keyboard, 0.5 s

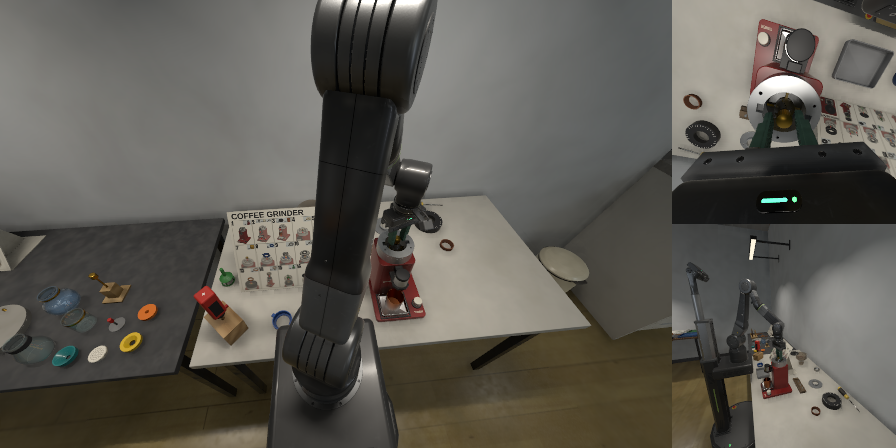R 185 561 473, 0 100 0, -91 0 -42, 30. Base. Camera 816, 0 73 69, 100 0 0

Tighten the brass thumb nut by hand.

> q58
